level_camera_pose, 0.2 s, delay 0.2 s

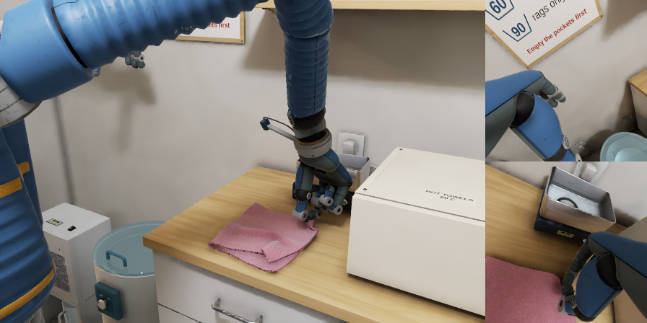R 165 573 1054, -22 96 -19, 73 29 62, 0, tips 30 63 176, 34 82 178, 11 72 101, -19 69 90. L -399 228 1461, 0 100 0, -53 0 -85, 154, tips 26 17 196, 37 -167 198, 7 -168 200, -22 -169 194. Camera 600, 0 36 93, 100 1 0
R541643513478596481573529562000t500500500i500500500m500500500r500500500 L400557615500600500447500415154t500500500i500500500m500500500r500500500

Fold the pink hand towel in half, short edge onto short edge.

R541643513478596481573529562010t499486500i498519500m499501515r500495514
